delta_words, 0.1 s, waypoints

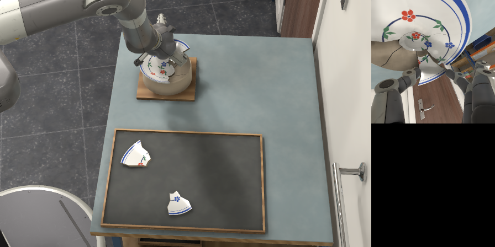R -37 1455 1431, 34 75 57, -60 -29 74, 60, tips 0 -42 176, 30 106 172, 0 41 178, -30 109 170. Base. Camera 2359, 0 79 61, 100 0 0

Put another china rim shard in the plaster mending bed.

R left 2 down 5 away 1 close 14t500509499i500501499m500483497r500500500 B500500500
